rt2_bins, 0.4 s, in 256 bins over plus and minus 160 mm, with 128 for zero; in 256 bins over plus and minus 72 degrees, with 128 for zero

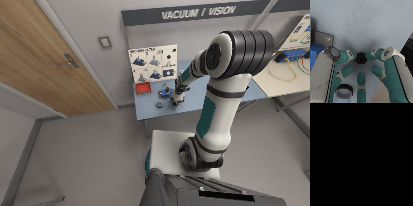R 457 55 40, 0 0 -100, -93 36 0, 41, tips 0 -29 146, 27 -9 146, 17 23 146, -16 22 146, -26 -8 146. Camera 9 192 785, 50 4 -87, 8 -100 0

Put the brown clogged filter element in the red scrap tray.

0 149 143 185 131 117 122 181 128 128 128 128 128 128 127 128 129 128 128 128 128 128 128
